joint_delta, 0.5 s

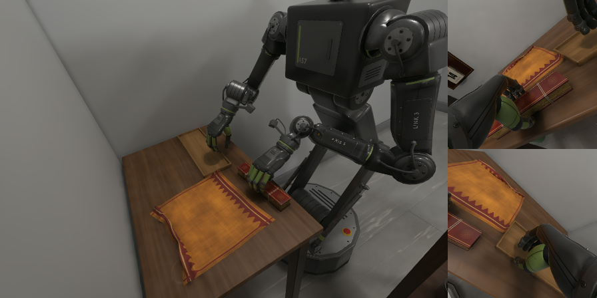R joints 18 25 -38 124 8 -92 41, 417 -115 64, 0 0 -100, 100 8 0, 20, tips 15 29 124, 21 65 125, 4 64 125, -13 65 121, -27 67 109. L joints 1 22 -46 125 -25 -78 53, 385 90 26, 26 1 -96, -96 -3 -26, 51, tips 17 -8 125, 21 -75 126, 4 -74 126, -12 -74 122, -28 -72 109. Torso joints 449. Base. Camera 652 503 549, -29 -75 -60, -88 45 -14

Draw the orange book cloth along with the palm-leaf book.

R500500500500500500500499t500500500i500499499m500499501r500500500l500500500 L522491517529554449463510t499500500i500490500m500489500r500488500l500486501 B500500500
